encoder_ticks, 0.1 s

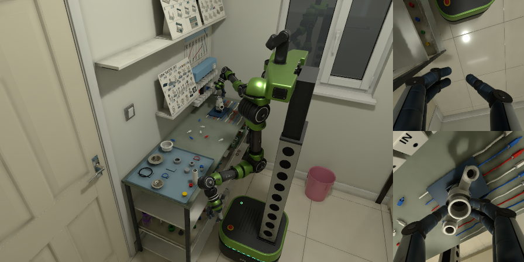R joints 44 50 50 40 -107 85, 587 -613 931, -1 -1 -100, -48 -88 1, 36, tips 0 -26 145, 12 27 146, -12 27 147. L joints 58 -17 114 -40 -103 -86, 160 477 765, 0 0 -100, -94 35 0, 26, tips 0 22 146, 12 -21 146, -12 -21 146. Torso joints 607. Base. Camera -167 1356 1980, 37 -74 -56, -89 -45 0
2544,2612,2622,2501,829,3017,36,0,-26,145,12,27,146,-12,27,147,2707,1860,3349,1587,872,1069,26,0,22,146,12,-21,146,-12,-21,146,607,0,0,2048

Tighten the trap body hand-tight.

2543,2510,2807,2464,1022,3388,20,0,-19,143,12,21,146,-12,19,145,2707,1860,3349,1587,872,1069,26,0,22,146,12,-21,146,-12,-21,146,607,0,0,2048
